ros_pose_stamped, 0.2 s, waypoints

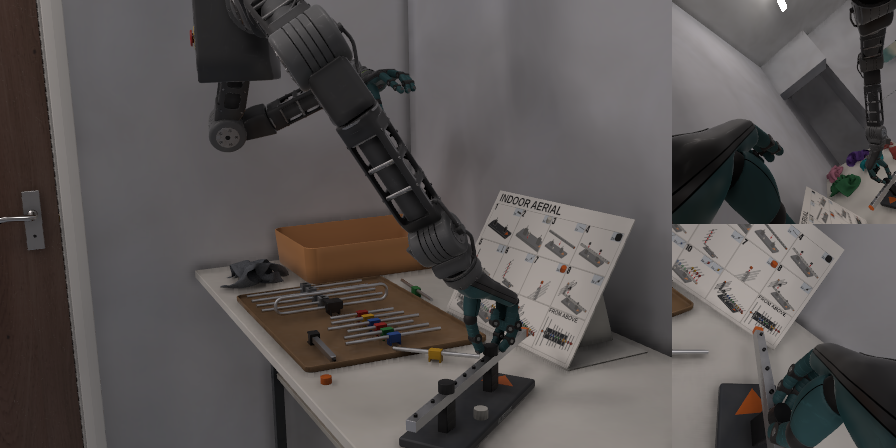R 368 -535 98, 0 0 -100, 97 25 0, 22, tips 15 28 124, 24 63 125, 6 67 126, -10 42 57. L 359 121 459, 25 -66 -71, -24 67 -70, 96, tips 15 12 123, 21 -106 124, 4 -106 125, -13 -107 122. Base. Camera -70 -1809 579, 14 97 -20, 99 -15 -4
right_pose: {position: {x: 0.3676, y: -0.5352, z: 0.0979}, orientation: {x: -0.614, y: -0.789, z: -0.001, w: 0.001}}
right_gripper: {position: 0.0217}
right_thumb: {thumb_x: 0.0152, thumb_y: 0.0282, thumb_z: 0.1243}
right_index: {index_x: 0.0241, index_y: 0.0631, index_z: 0.1253}
right_middle: {middle_x: 0.0064, middle_y: 0.0666, middle_z: 0.1262}
right_ring: {ring_x: -0.0095, ring_y: 0.0421, ring_z: 0.0565}
left_pose: {position: {x: 0.3588, y: 0.1215, z: 0.4592}, orientation: {x: -0.162, y: 0.911, z: -0.374, w: 0.068}}
left_gripper: {position: 0.0960}
left_thumb: {thumb_x: 0.0151, thumb_y: 0.0120, thumb_z: 0.1231}
left_index: {index_x: 0.0211, index_y: -0.1057, index_z: 0.1242}
left_middle: {middle_x: 0.0040, middle_y: -0.1062, middle_z: 0.1253}
left_ring: {ring_x: -0.0125, ring_y: -0.1069, ring_z: 0.1215}
base: {forward: 0.0000, left: 0.0000, turn_left: 0.000}

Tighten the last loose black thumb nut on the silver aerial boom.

right_pose: {position: {x: 0.3676, y: -0.5352, z: 0.0999}, orientation: {x: -0.560, y: -0.829, z: -0.001, w: 0.001}}
right_gripper: {position: 0.0371}
right_thumb: {thumb_x: 0.0153, thumb_y: 0.0205, thumb_z: 0.1244}
right_index: {index_x: 0.0242, index_y: 0.0724, index_z: 0.1253}
right_middle: {middle_x: 0.0064, middle_y: 0.0733, middle_z: 0.1253}
right_ring: {ring_x: -0.0095, ring_y: 0.0411, ring_z: 0.0610}
left_pose: {position: {x: 0.3587, y: 0.1215, z: 0.4582}, orientation: {x: -0.162, y: 0.911, z: -0.374, w: 0.068}}
base: {forward: 0.0000, left: 0.0001, turn_left: 0.000}
